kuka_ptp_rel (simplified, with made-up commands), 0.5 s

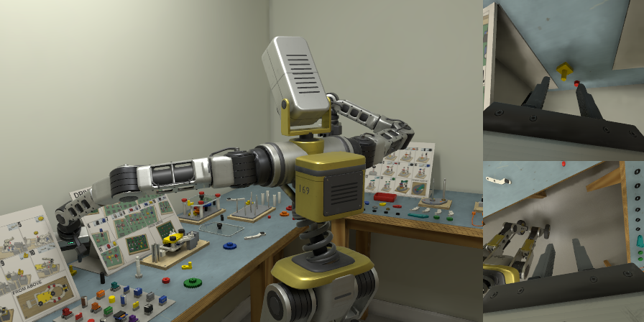R joints 99 75 -70 112 -76 115 18, 353 -353 321, 0 0 -100, 38 -92 0, 33. L joints 82 74 -113 54 -55 39 -35, 476 626 53, 47 0 -88, 0 100 0, 49. Torso joints 447. Base. Camera -991 787 629, 86 -47 -19, -49 -87 -2

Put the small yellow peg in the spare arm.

L: PTP_REL {A1 -1.84, A2 -0.57, A3 0.36, A4 -0.62, A5 1.45, A6 -1.10, A7 -1.06}
